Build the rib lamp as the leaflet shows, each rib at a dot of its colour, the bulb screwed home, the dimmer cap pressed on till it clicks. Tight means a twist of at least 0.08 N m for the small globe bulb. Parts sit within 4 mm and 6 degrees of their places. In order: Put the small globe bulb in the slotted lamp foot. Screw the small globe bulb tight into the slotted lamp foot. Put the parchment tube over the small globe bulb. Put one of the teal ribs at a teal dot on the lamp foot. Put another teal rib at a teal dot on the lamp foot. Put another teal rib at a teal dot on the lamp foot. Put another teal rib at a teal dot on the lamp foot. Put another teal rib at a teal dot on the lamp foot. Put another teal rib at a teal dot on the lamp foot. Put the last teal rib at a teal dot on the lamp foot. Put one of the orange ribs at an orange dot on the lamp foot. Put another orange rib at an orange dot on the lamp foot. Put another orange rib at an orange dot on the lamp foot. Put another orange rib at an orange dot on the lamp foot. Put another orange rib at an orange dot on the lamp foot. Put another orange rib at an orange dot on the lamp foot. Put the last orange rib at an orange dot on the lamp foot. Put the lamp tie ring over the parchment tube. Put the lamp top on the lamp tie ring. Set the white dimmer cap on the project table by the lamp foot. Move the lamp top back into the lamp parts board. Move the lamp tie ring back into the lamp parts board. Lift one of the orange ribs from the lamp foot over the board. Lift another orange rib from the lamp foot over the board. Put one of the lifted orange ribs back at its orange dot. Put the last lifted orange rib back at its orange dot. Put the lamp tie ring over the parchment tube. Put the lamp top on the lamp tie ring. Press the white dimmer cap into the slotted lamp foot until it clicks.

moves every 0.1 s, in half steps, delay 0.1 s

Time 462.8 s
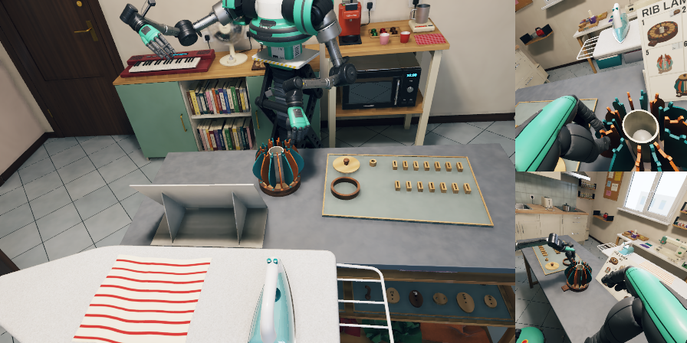C539 R394623609548588504541481411096t515488623i521606624m504606625r487607622l472604602e396631687 L510699530477597490468502595000t515460624i517446625m506456568r490460561l479461554e573676615

L559472520m500500497r500499497l500499498e546484524
L574478524e555480538
L576480525m500500497r500499498l500499498e552480544
L574478524e549478547
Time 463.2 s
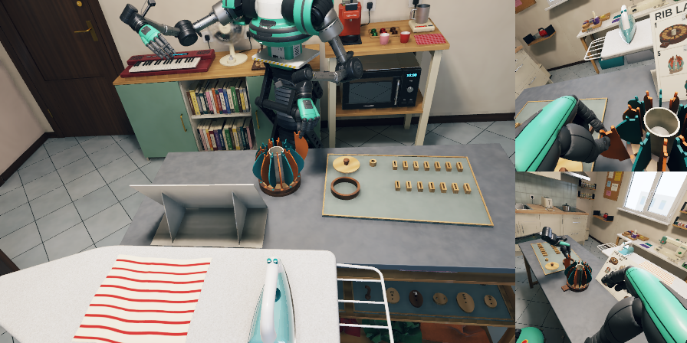C539 R394623609548588504541481411096t515488623i521606624m504606625r487607622l472604602e396631687 L523693535477597490468503595000t515460624i517446625m506456565r490459558l478459552e583673622

L573478522e544476550
L568480521m500499498r500499499l500499499e537474549
L560484518e529476545
L537490513500498500500e518486528
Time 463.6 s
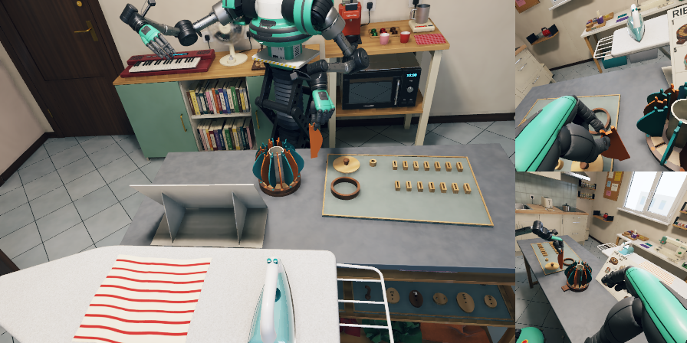C539 R394623609548588504541481411096t515488623i521606624m504606625r487607622l472604602e396631687 L537689539477597490468503595000t515460624i517446625m506455563r490458557l478458551e591668633

L514496505t502489497r499499499
hold
hold
hold
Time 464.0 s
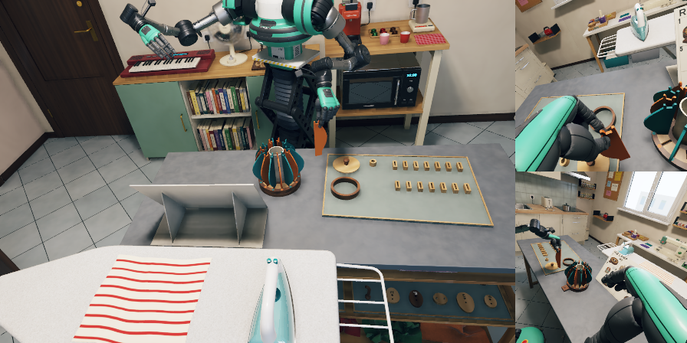C539 R394623609548588504541481411096t515488623i521606624m504606625r487607622l472604602e396631687 L539689540477597489468503595000t515460624i517446625m506455563r490458556l478458551e592667634

hold
B500499503
B500499512
B501499525
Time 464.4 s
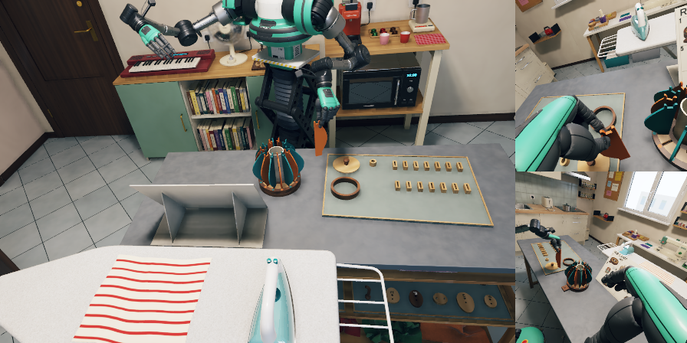C539 R394623608548588504542481411096t515488623i521606624m504606625r487607622l472604602e395631686 L540689541477597489466503594000t515459624i517446625m506455563r490457556l478458551e592667635

B501500538
B501500550
B501499561
B502499570
